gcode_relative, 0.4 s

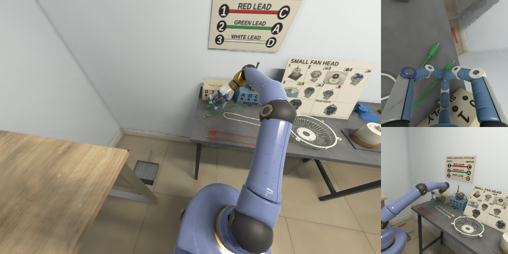R 621 136 850, -18 61 -77, 73 61 32, 2, tips 0 -11 133, 5 2 130, -8 6 133. Base. Camera 17 164 1350, 64 11 -77, 17 -99 0

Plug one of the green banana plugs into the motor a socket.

G91 G1 X6.6 Y-36.8 Z6.4 A2.1 B0.4 C-23.6 S0.0
M100 (middle) 0.2 -0.7 -0.1
